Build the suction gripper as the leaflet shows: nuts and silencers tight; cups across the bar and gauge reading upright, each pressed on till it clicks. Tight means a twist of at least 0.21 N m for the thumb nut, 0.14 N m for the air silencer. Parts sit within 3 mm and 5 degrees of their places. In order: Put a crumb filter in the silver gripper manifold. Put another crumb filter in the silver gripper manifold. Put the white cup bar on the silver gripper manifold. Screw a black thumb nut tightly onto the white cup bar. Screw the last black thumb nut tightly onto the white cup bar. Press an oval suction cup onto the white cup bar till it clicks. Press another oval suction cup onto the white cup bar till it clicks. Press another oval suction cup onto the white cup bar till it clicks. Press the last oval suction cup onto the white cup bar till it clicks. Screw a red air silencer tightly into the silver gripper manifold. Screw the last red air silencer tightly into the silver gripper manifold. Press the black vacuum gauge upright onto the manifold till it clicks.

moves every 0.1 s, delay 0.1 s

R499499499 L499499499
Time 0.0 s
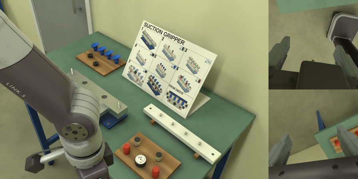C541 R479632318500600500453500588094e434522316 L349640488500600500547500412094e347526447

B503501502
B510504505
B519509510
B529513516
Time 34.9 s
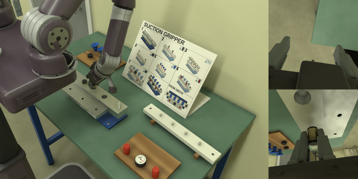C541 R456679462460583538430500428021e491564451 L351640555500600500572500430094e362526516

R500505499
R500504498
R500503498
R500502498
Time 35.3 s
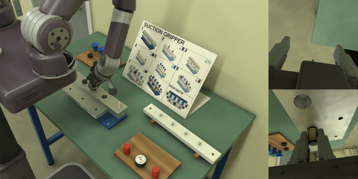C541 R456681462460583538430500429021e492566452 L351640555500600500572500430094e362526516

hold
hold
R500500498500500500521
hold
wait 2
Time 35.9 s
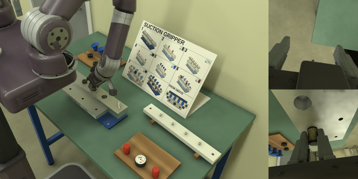C541 R456681462460583539430500429021e492567451 L351640555500600500572500430094e362526516

hold
hold
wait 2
R500500499498500498500
R500500499495500495500
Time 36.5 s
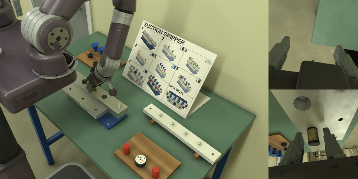C541 R456681462460583539430500429042e492567451 L351640555500600500572500430094e362526516

R500499499492500491500
R500498499489500489500
R500497498488500488500
R500497498488500487500
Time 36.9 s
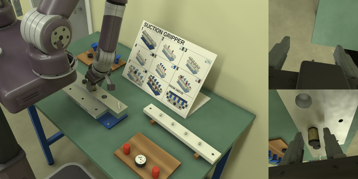C541 R457681462470591529430500429042e483561457 L351640555500600500572500430094e362526516

R500498498488500487500
R500498498488500488500
R501498498490499489500
R501497498491500491500e474494506 Le500500499
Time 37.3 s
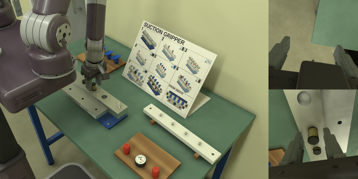C541 R457681462488599511430500429042e466555462 L351640555500600500572500430094e362526516

R501497499493500493500
R500498499495500495500
hold
hold
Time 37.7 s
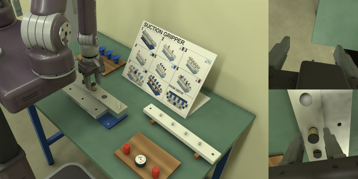C541 R457680461499600501430500429042e458553464 L351640555500600500572500430094e362526516

hold
R501500499500500500494
hold
hold
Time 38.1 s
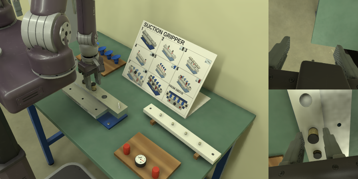C541 R457680461499600500430499429036e458553464 L351640555500600500572500430094e362526516

R500499499500500500494
hold
R500499499500500500494
hold
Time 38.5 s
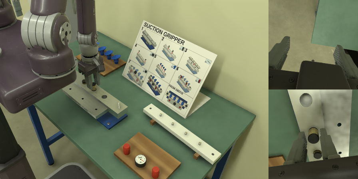C541 R457680461499600500430499429024e458553464 L351640555500600500572500430094e362526516

R500500498500500500494
hold
R500500498500500500494
hold
R500500499500500500494
hold
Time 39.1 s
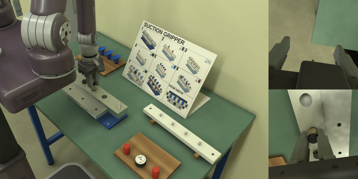C541 R457680461500600499430499429021e458553464 L351640555500600500572500430094e362526516

hold
R501496498
R503493496
R508493490
R514496484
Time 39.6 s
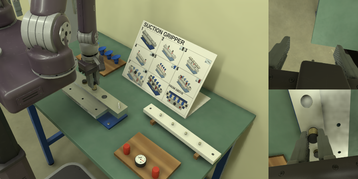C541 R458678461499600500430499429021e458551463 L351640555500600500572500430094e362526516

R518498482
R519500482
R517500483
R515500486
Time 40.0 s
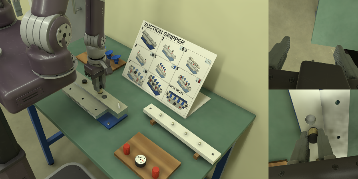C541 R465677453499600500430499429021e467551459 L351640555500600500572500430094e362526516

R510502490
R505504494500500499500
hold
hold
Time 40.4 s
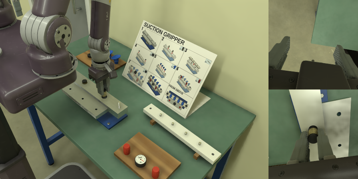C541 R469679450500600500430499429021e472552457 L351640555500600500572500430094e362526516

hold
R501501498
R501503499
R500503499
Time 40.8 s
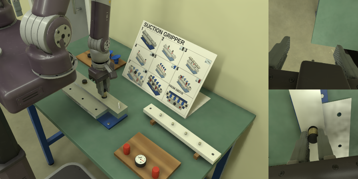C541 R469679450500600500430500429021e472552457 L351640555500600500572500430094e362526516

R500503499
R500503498
R500503498
hold
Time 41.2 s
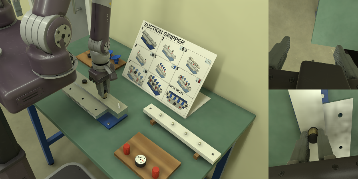C541 R469681450500600500430500429021e473554457 L351640555500600500572500430094e362526516

hold
hold
R500502498
R500504498
R501505499
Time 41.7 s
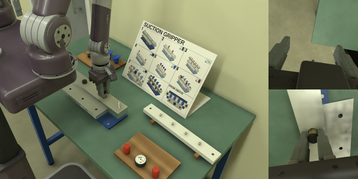C541 R469682450500600499430500429021e473556458 L351640555500600500572500430094e362526516

R501505499
R500505498
R500504498
R500502499
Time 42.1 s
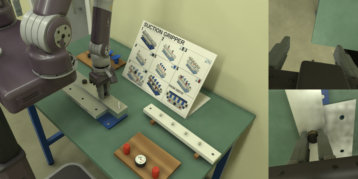C541 R469684450500600499430499429021e474558458 L351640555500600500572500430094e362526516

hold
hold
R500500499500500500521
hold
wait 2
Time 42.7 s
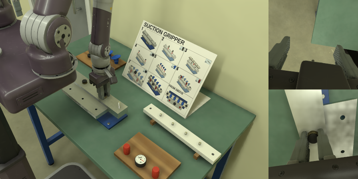C541 R469685450500600499430499429021e473558459 L351640555500600500572500430094e362526516

R500499498
hold
hold
hold
R500490499
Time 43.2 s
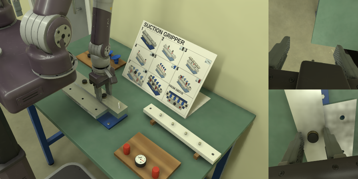C541 R469684450500600499430499429042e473558459 L351640555500600500572500430094e362526516

R501480499
R508475498
R516475495500500500532
R529484491
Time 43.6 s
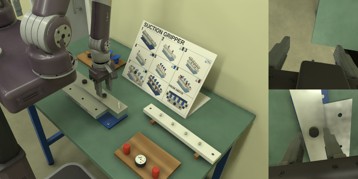C541 R470678450500600500430500429042e473551456 L351640555500600500572500430094e362526516

R539494490
R543498488
R544498488
R544498488
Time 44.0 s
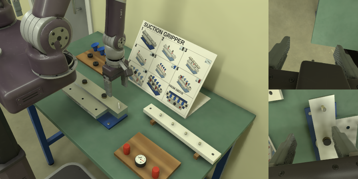C541 R485673446500600500430500429074e485546445 L351640555500600500572500430094e362526516

R543498488
R543499487
R542501485
R542503481500501500500
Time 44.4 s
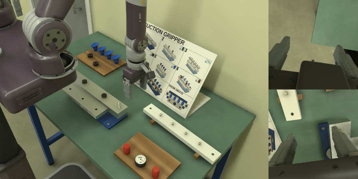C541 R504673441500600500430499428074e495546436 L351640555500600500572500430094e362526516

R542504478500502500500
R541503476
R540502475500502499500
R539502475
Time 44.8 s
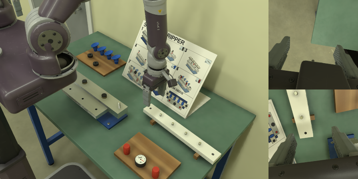C541 R522674433499600500429499430074e504550426 L351640555500600500572500430094e362526516

R538502475
R535502477499502499500
R530502480
R522502485
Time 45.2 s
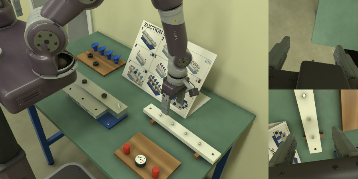C541 R540675422499600500427499432074e511555416 L351640555500600500572500430094e362526516

R515501489
R508500494
R502499498500501500500
hold
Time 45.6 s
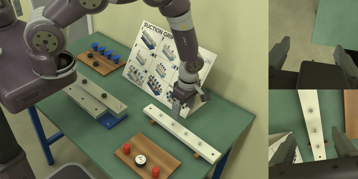C541 R546676419500600500427499432074e513557414 L351640555500600500572500430094e362526516

hold
hold
hold
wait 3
R498508499
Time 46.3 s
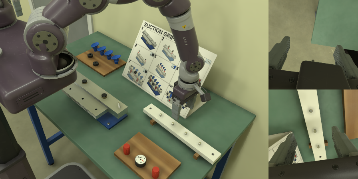C541 R545676419499600500426499433074e513557414 L351640555500600500572500430094e362526516

R498517499
R498526499
R499531499
R499534500
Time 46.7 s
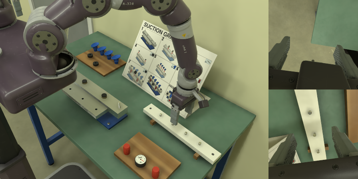C541 R545687419499600500426499433074e515566414 L351640555500600500572500430094e362526516

R499534500
R498531499
R498527499
R499520499
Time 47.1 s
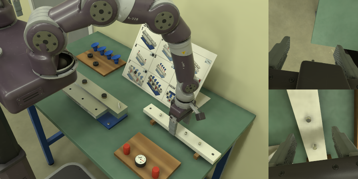C541 R544701419499600500426499433074e517579415 L351640555500600500572500430094e362526516

R500513500
R500506500
R499502500
hold
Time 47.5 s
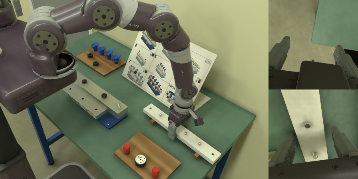C541 R545704419499600500426499433074e518583415 L351640555500600500572500430094e362526516

hold
R500498500500500499488
R500498500500500499460
R500498500500500500460
R499499500501500500460
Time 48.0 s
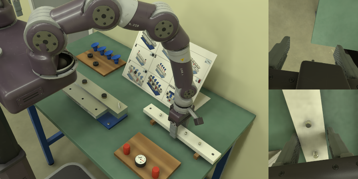C541 R545704419500600500426500433050e518582415 L351640555500600500572500430094e362526516

R499499500501499500490
R499499499500499500490
R499499499500500500490
hold
